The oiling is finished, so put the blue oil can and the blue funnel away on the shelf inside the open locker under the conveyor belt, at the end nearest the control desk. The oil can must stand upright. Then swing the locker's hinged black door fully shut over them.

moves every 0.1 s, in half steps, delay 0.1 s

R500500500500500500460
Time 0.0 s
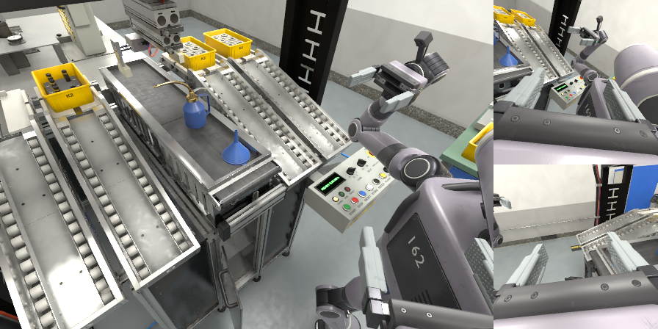C545 R570569377412507452452488587094e607632429 L551562285525513596596483478094e538621202

R488508504499502498460
R470522510498506494460
R448536517498510491500
R428548525499514488464
R418556528499516486500
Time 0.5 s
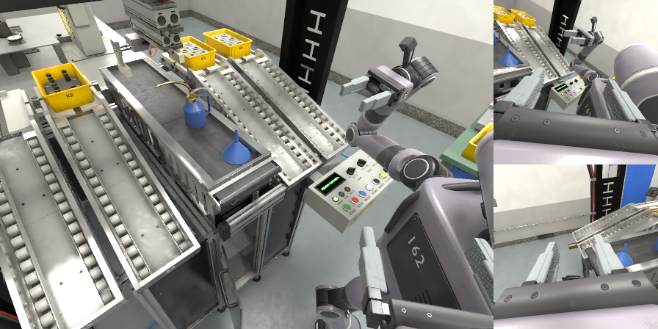C545 R559576380410511458457492590050e605638427 L551562285525513596596483478094e538621202

R415560530498518484500
R411560532498518484500
R411560532499520486500
R411560532502522486500
R411558532502522486500
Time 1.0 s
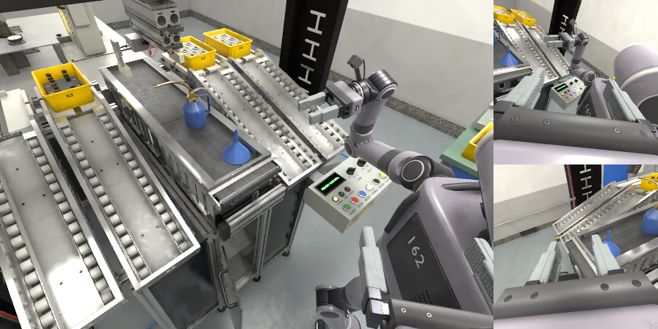C545 R536592388406523473472498596050e607645425 L551562285525513596596483478094e538621202

R413558534501522484500
R412560537501522484500
R417558536502522486500
R421556535502522489500
R436546531501518492500
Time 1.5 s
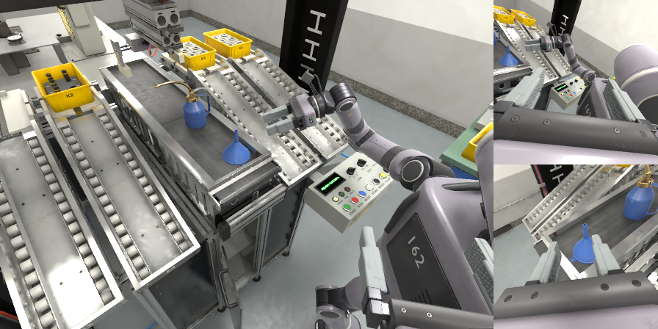C545 R513607397407536491491500600050e608639428 L551562285524513596596483478094e538621202

R451536525501514494500
R469522516500508497500
R488508507
R498500504500502500500
hold
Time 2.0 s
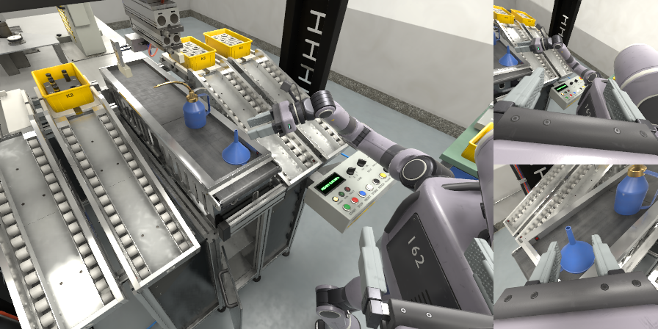C545 R506612401408539498497500600050e605638427 L551562285525513596596483478094e538621202

R500500500
R491506492
R475516481500500503500
R461522479499500506500
R449524486
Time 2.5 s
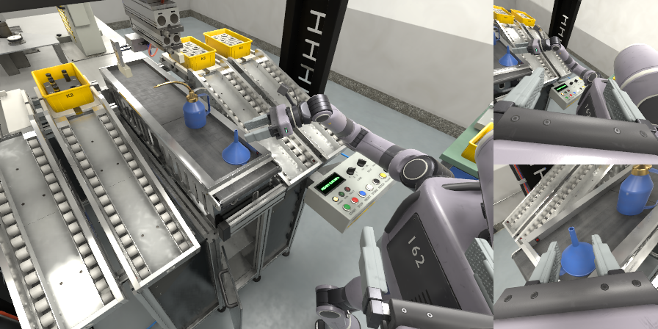C545 R501615398407537498498500600050e601640426 L551562285525513596596483478094e538621202

R447522493501500502500
R452520496
R463516498
R472512499
R482506499
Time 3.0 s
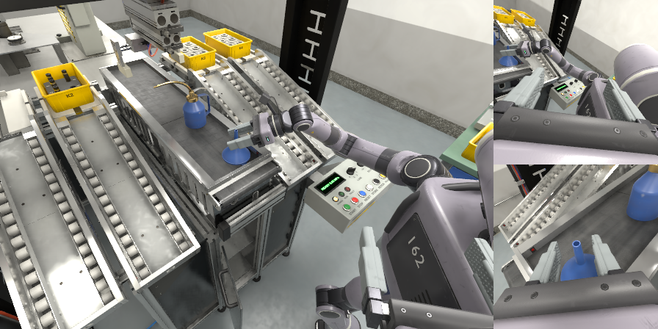C545 R489620397407536498498500600050e592644421 L551562285525513596596483478094e538621202

R492502499
hold
R500500500500500500460
hold
hold
hold
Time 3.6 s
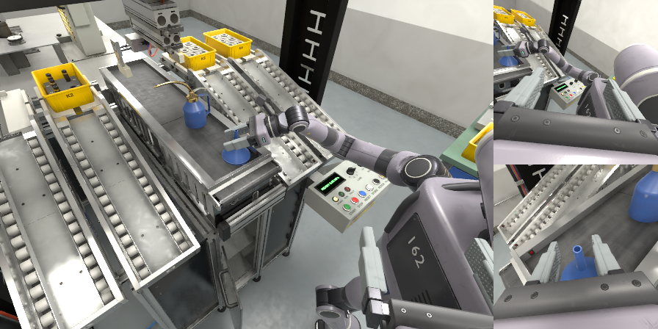C545 R488620397407536498498500600023e592644421 L551562285525513596596483478094e538621202

hold
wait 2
R500494500
R500484500
R502470499
R503460498
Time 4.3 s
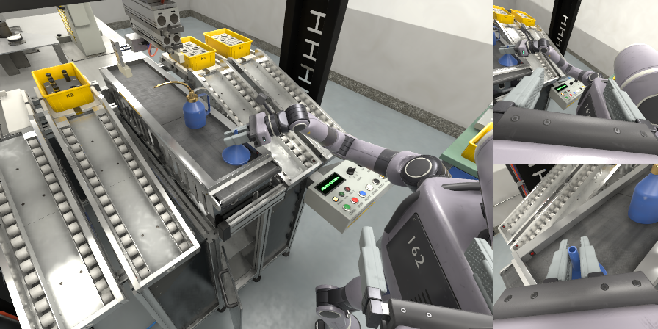C545 R488618397407536498498500600018e590643421 L551562285525513596596483478094e538621202

R504456495
R506456491
R505468494
hold
hold
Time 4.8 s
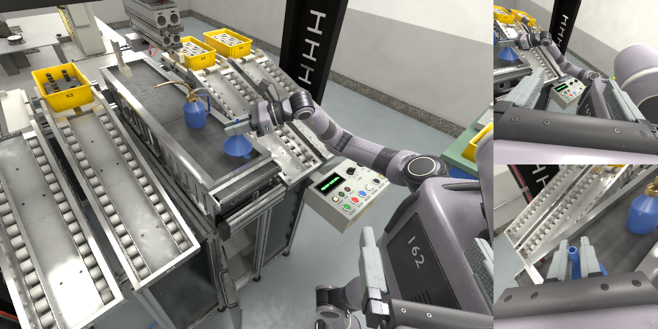C545 R490608396407536498498500600018e586639420 L551562285525513596596483478094e538621202

hold
hold
R504490479498498497500
R508482454497498492500
R511474429496498488500
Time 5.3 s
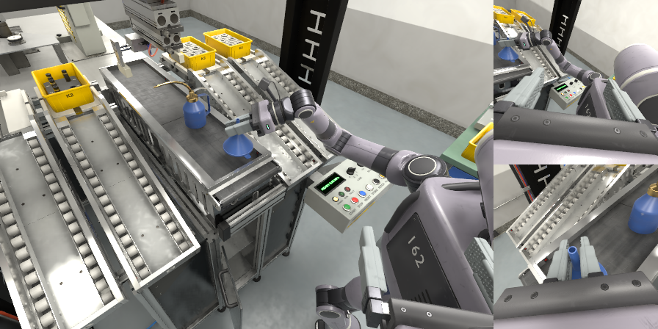C545 R490606391408539497497501600018e582638419 L551562285525513596596483478094e538621202

R516476415496498485500
R518480405496500485500
R520490401495502486500
R524502399496504488500
R523514402499508488500e455466467
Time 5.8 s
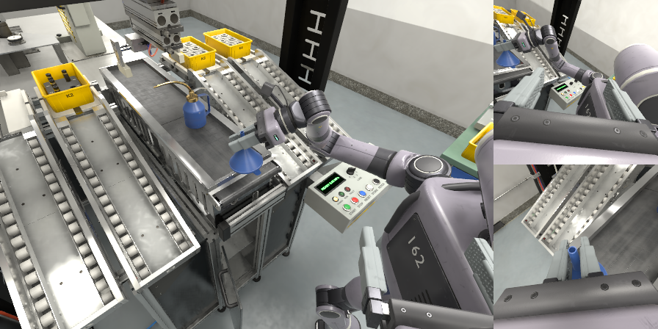C545 R496603366413550496498506600018e566631409 L551562285525513596596483478094e538621202

R524526409500512493500e470454480
R526538415502514496500e474452479
R527552419503516498500e473458475
R524562426503518500500e473462471
R525568433504518502500e472462466
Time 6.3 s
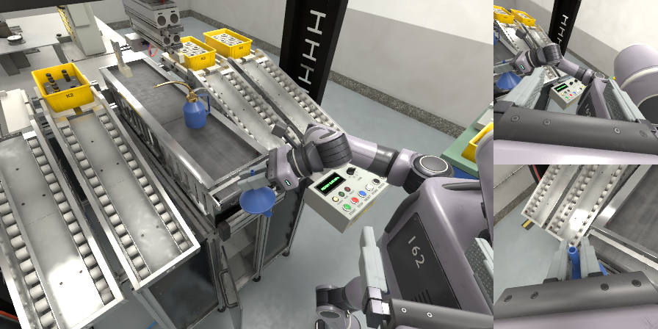C545 R502615343416553508512504599018e558619402 L551562285525513596596483478094e538621202

R525574441504518502500e469464456
R524578446505520504500e466468443
R524580452508522504500e463472432
R522582456508522504500e465472421
R521584459509520506500e468472419
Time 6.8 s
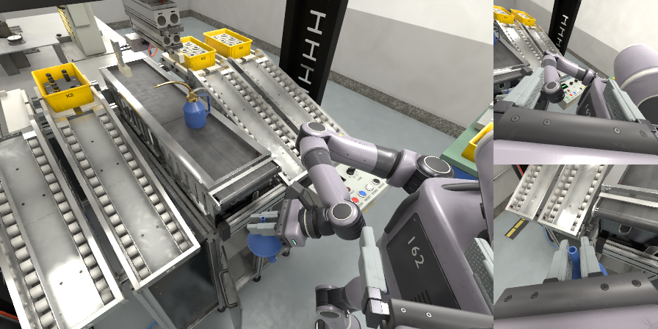C545 R509636329417549527531499595018e549611386 L551562285525513596596483478094e538621202

R522586463509520506500e472468408
R520578470508520504500e480468405
R517564477507518502500e487480417
R512548483505512504500e493494435
R507526492e497500467
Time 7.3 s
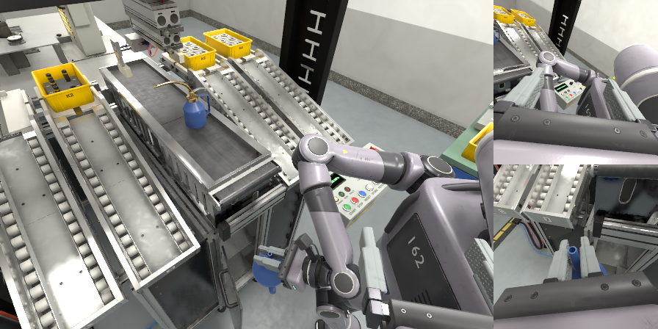C545 R514656321421543544546494589018e544605363 L551562285525513596596483478094e538621202

R503510498500502500500e499502488
Re500500497
hold
hold
hold
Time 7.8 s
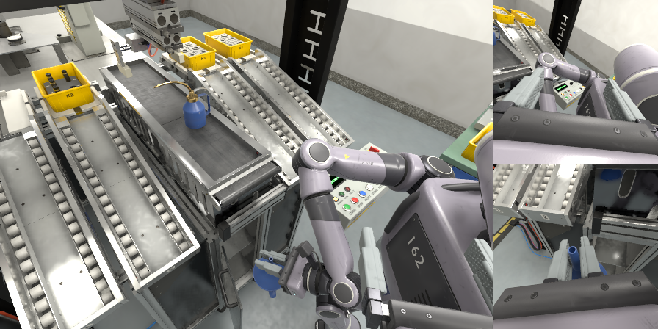C545 R514657321422543545547494588018e544605362 L550562285525513596596483478094e538621202

R500506500 L500506500
R500518500e500518500 L500518500e500518500
R500530500e500532500 L500530500e500532500
R500540500e500540500 L500542500e500540500
R500550500e499546498 L500550500e502548499
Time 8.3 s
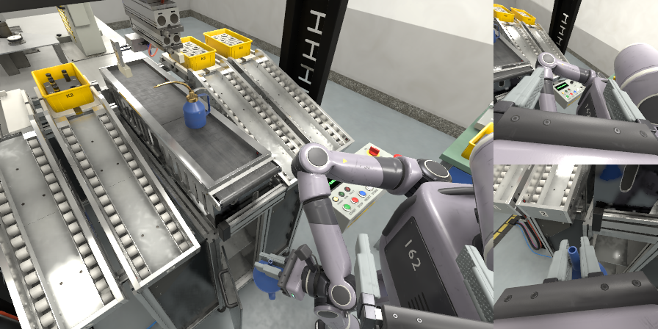C545 R514663321422544545547494588018e544611362 L551568285525513596596483478094e538627202

R500548500e499544498 L500546500e502546499
R500538500e500536500 L500536500e502536499
R500532500e500534500 L500534500e500532500
R500532500e500534500 L500534500e500534500
R499530498e500532500 L500532500e500532500
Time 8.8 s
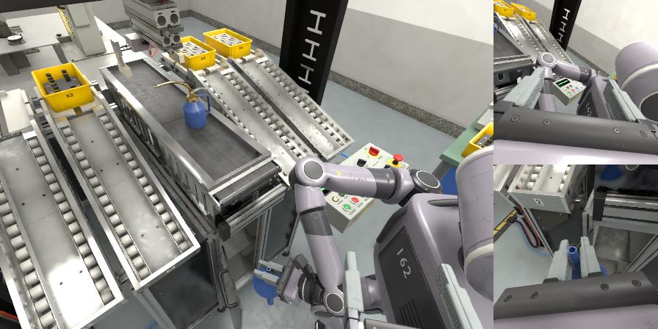C545 R514674321422544545547494588018e544621361 L550579285525513596596483478094e538638202

R500532500e500532500 L500532500e500532500
R500534500e500532500 L500534500e500534500
R500532500e500532500 L500532500e500532500
R500532500e500532500 L500532500e500532500
R500532500e500532500 L500532500e500532500
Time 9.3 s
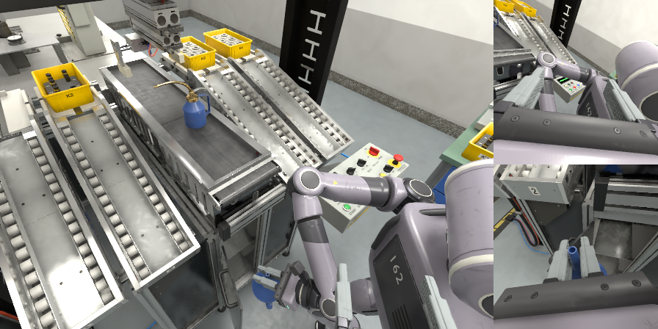C545 R514683321422544545547494588018e544630361 L551588285525513596596483478094e538647202

R500530500e501530502 L500530500e500530500
R500534500e501534502 L500534500e500534500
R500540500e500540500 L500540500e500540500
R500540500e500540500 L500540500e500540500
R500538500e500540500 L500538500e500538500
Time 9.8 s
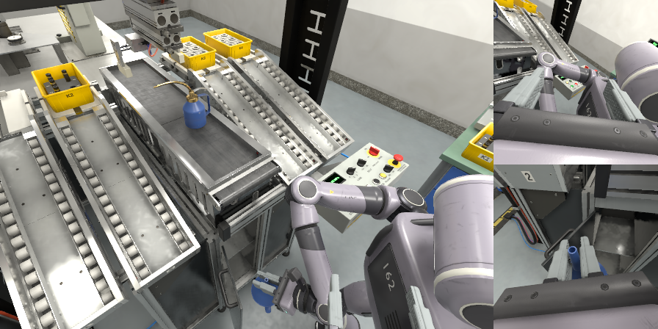C545 R514693321422544545547494588018e544640361 L551598285525513596596483478094e538657201

R500532500e501536502 L500532500e498534501
R500524500e502530503 L500524500e498526504
R500512500 L500512500
hold
R500500500
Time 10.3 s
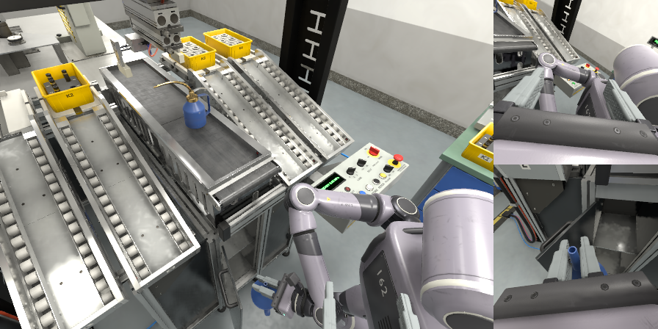C545 R514697321422543545547494588018e544646362 L551602285525513596596483478094e538662202

hold
hold
R493520508e500496500
R483538518500500497500e502488499
R479556529502504499500e502484489
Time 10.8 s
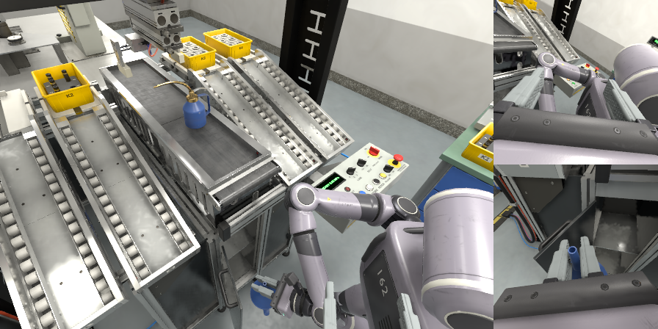C545 R512702323422544545547493588018e544645362 L550603285525513596596483478094e538662202

R478566537501508502500e500492480
R479572549501512504500e497514490
R482572559502516506500e495538504
R484570568504518509500e495552506
R482562572506520511500
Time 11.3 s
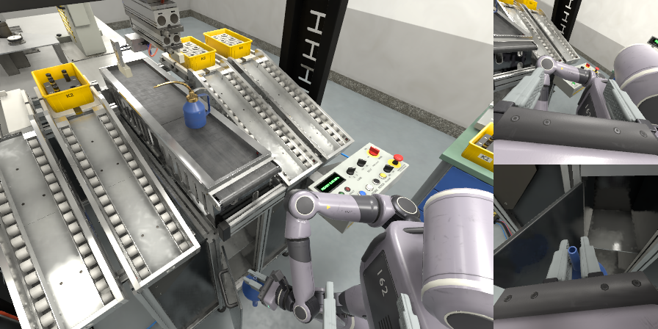C545 R507721337427539555558493581018e543651360 L550603285525513596596483478094e538662202

R481558575507522512500e500560520
R483554576508522511500
R483548573508520511500
R484540568508518511500
R487534555507514510500
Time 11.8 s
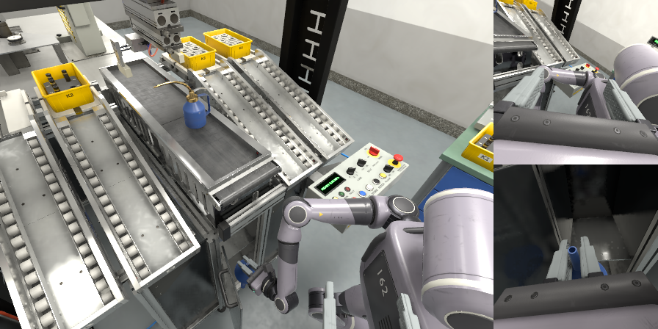C545 R502735357436527572573495568018e544665364 L551603285525513596596483478094e538662202

R490524540505510506500
R494512522
R498504507
hold
hold
R499510516496508498500
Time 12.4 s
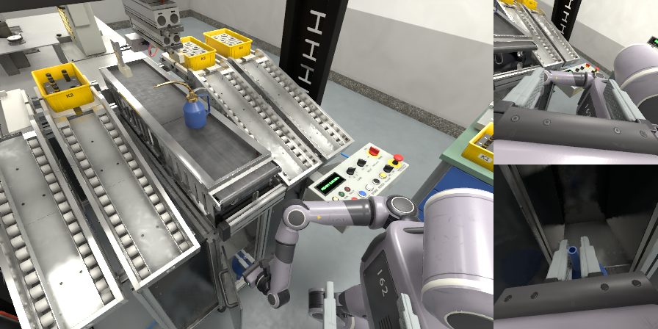C545 R500738362438524575577496564018e544669365 L550603285525513596596483478094e538662202

R497520532492516499500
R493530553489522498500
R489536564485526497500
R483540573485526497500e514528537
R479538574486520498500e516530541
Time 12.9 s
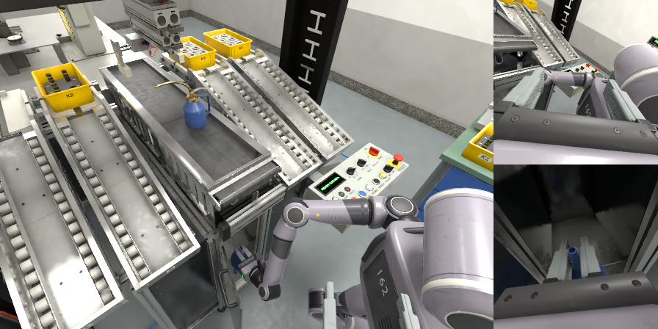C545 R498745374454532582587499549018e547674372 L550603285525513596596483478094e538662202

R473536573490512500500
R466532571493504500500
R458528567496494498500e516524528
R451524568499486498500
R447522563502480499500
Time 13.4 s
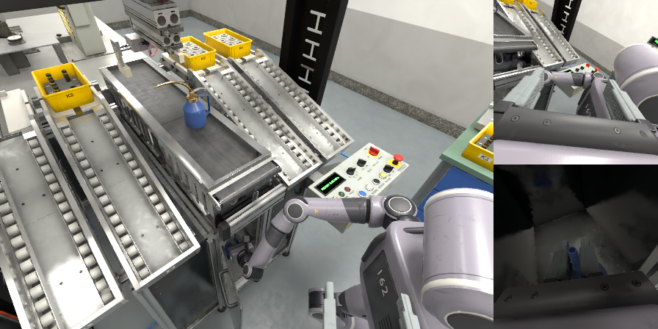C545 R489754393459538583590501544018e551681379 L550603285525513596596483478094e538662202

R445518560503476500500
R450518553503478500500
R455516547503482500500
R462516536502484499500
R467516530502488499500
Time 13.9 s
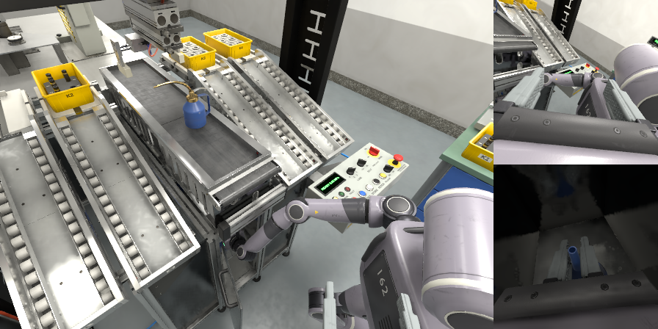C545 R476760408445537575581501559018e553687379 L550603285525513596596483478094e538662202

R474514522502492499500
R481512515500494500500
R486510511
R490508507501498502522
hold
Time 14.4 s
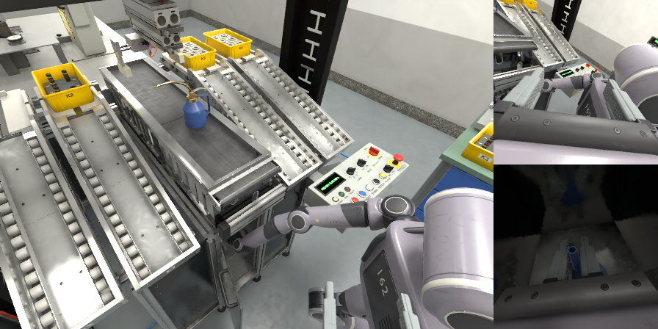C545 R470763414441536572577500563018e556695373 L550603285525513596596483478094e538662202

hold
hold
R498500501
hold
hold
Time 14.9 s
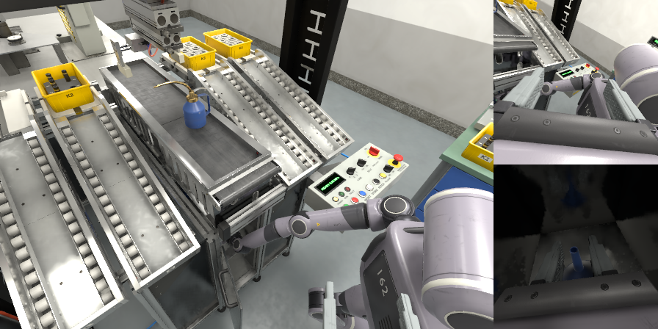C545 R470763414441536572577500563040e556696372 L550603285525513596596483478094e538662202

hold
R512496486
R524490469
R538486454500502500500
R549488435
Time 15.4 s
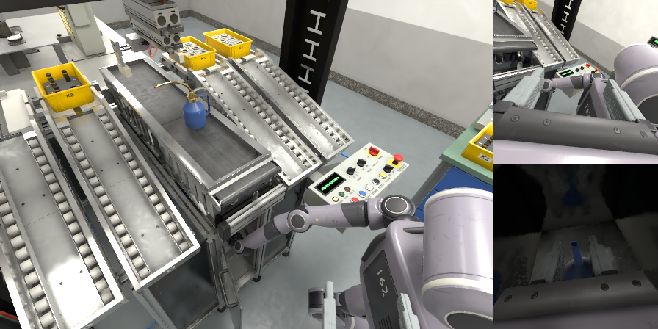C545 R473762410441536572577500564040e554688379 L551603285525513596596483478094e538662202

R557492419500504500500
R560496411503504500500
R558496405502504499500
R556492405e488492474
R552482403499500498500e485484471
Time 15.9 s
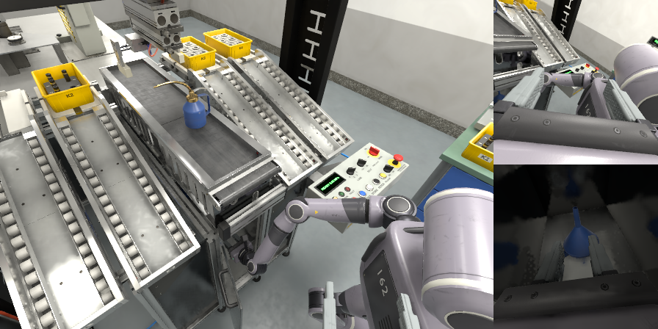C545 R489760387443536574579499562040e551683378 L550603285525513596596483478094e538662202

R547472404495498496500
R543460404494496495500
R538450405494494495500
R534444409492492493500 L500500500
R530438411491490492500
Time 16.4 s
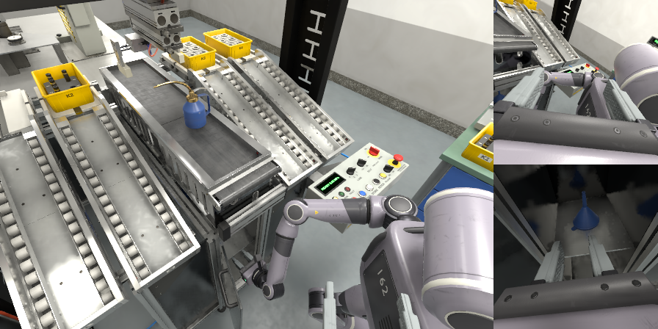C545 R501749362441542569576499565040e547675373 L550603285525513596596483478094e538662202

R529432413492488493500
R526428415494486495500
R522424417495484494500e487450473
R521422421495482494500e487438467
R517418424498480494500e489426463
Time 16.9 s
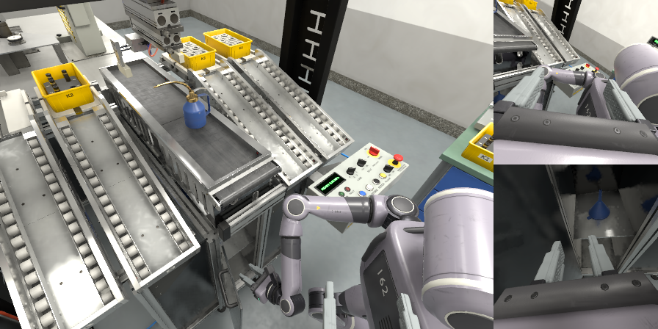C545 R508730339435550558566499575040e544662368 L550603285525513596596483478094e538662202

R515416428499478496500e495418461
R512416430499478496500e501418462
R512418433500478497500e506418462
R509430446499482498500e511424469
R505448461500486497500e511448482
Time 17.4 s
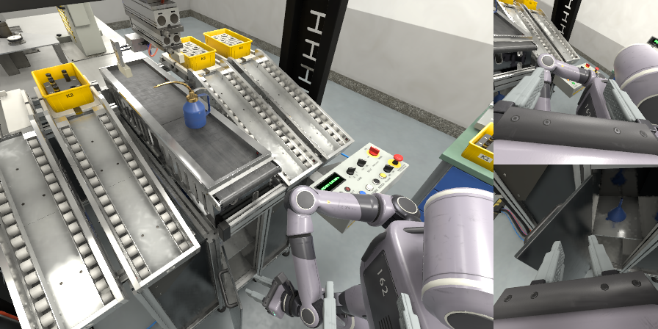C545 R512708321426552543549498587040e545640358 L551603285525513596596483478094e538662202

R501472479e507472492
R502490493500498500500e502494499
R500500500e500500500
Re500498500
hold
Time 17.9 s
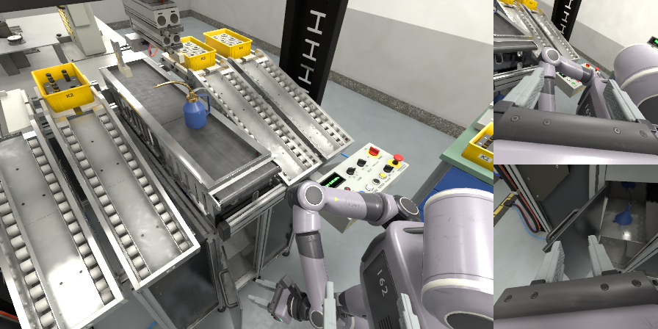C545 R513703317425553539545498589040e545637357 L550603285525513596596483478094e538662202

R500498500
R500490500e500492503 L500490500e498490501
R500474500e500478503 L500474500e498474501
R500458500e500462503 L500458500e498460501
R500452500e500454503 L500452500e498452501
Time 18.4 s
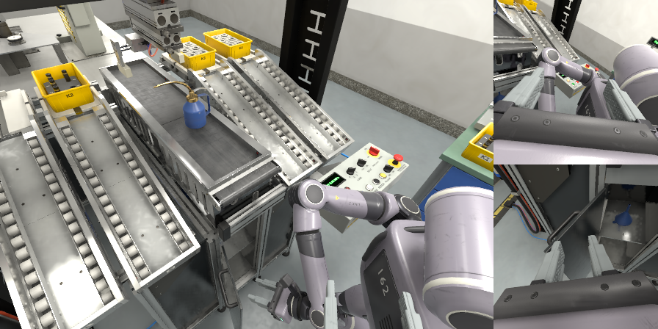C545 R513698317425553539545498589040e546632357 L550599285525513596596483478094e538657202

R500454500e501454502 L500454500e498454501
R500462500e500460500 L500462500e500462500
R500476500e498470497 L500476500e503474498
hold
hold
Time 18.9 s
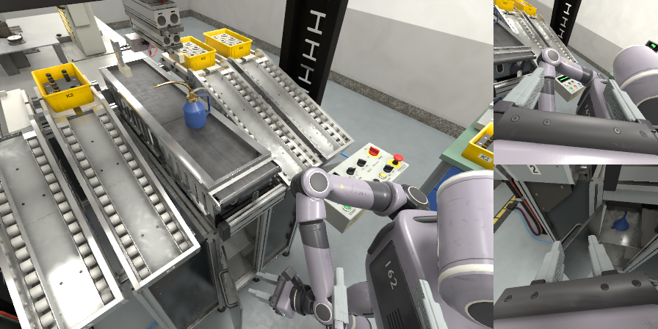C545 R513689317425553539545498589040e545623357 L551589285525513596596483478094e538648202

hold
hold
hold
R497476510500500500477
R496450521
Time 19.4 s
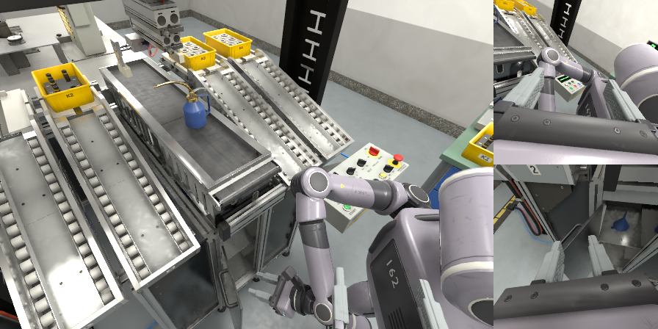C545 R512687318425553539545497589040e546622358 L550589285525513596596483478094e538649202

R493424530e524436542
R494410538e536418548
R493402543499500498500e544424557
R491400547499502498500e544440564
R487400553499504498500e547452568
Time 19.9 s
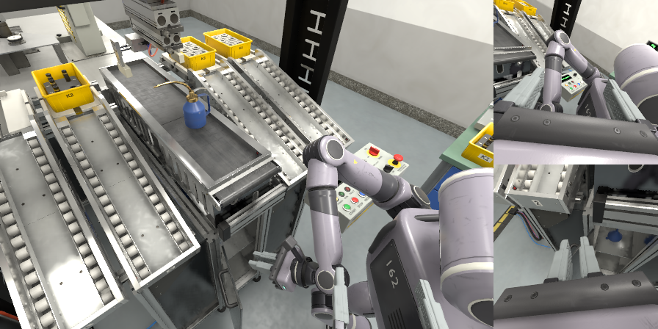C545 R510663328425553539545498589017e555605372 L550589285525513596596483478094e538649202

R488402554e548460566
R489404558500504500500e549466564
R489406561500506500500e548474559
R487408568498508501500e548480556
R486414574498508501500e547486552
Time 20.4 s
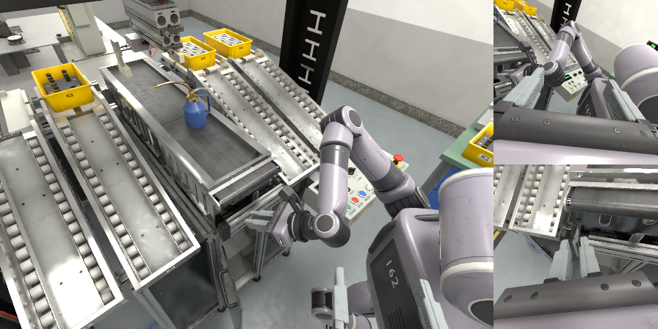C545 R507638344426553542548499588017e568596389 L550589285525513596596483478094e538649202

R486422581500510500500
R486428587499512498500
R484438595497516500500
R484448601498518501500
R482458605501518502500
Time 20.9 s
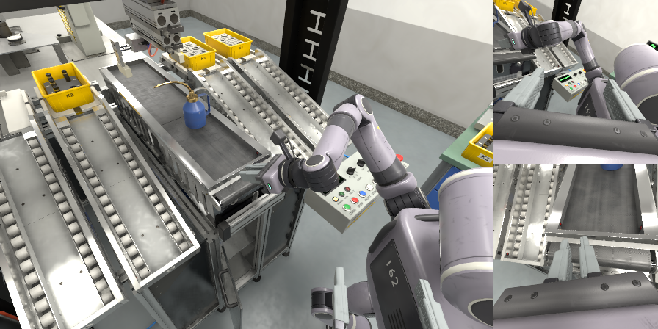C545 R502619368432554549559500581017e578596401 L550589285525513596596483478094e538649202

R479462607501516502500e525508529
R476466607498514501500e523508527
R476470607498514501500e518512524
R474478608501512502500e511516522 L500500500
R473482609501510502500e505520519
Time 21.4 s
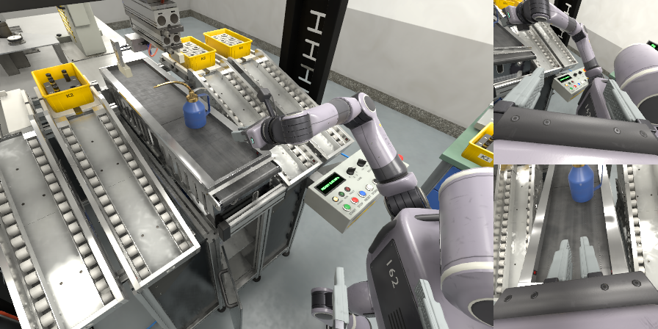C545 R495611397439554558569500573017e583600408 L550589285525513596596483478094e538649202

R470488609500508500500e499524518
R466494607500508500500
R463498606503506500500
R462504605503504500500
R460512599501504502500
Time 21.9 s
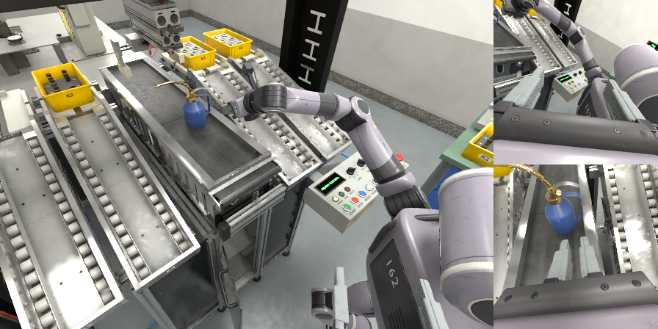C545 R485609426443554562574500568017e581605411 L551589285525513596596483478094e538648202

R458518590501504502500
R462522569
R468520544
R481512522
hold
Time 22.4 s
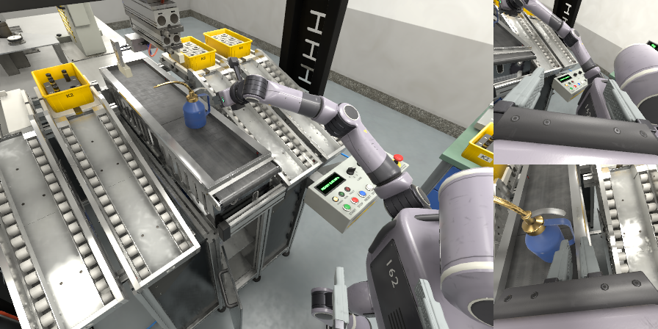C545 R477614443444553563575500566017e575609409 L550589285525513596596483478094e538648202

hold
hold
hold
hold
R486510508500496500500
R473522518500492500500
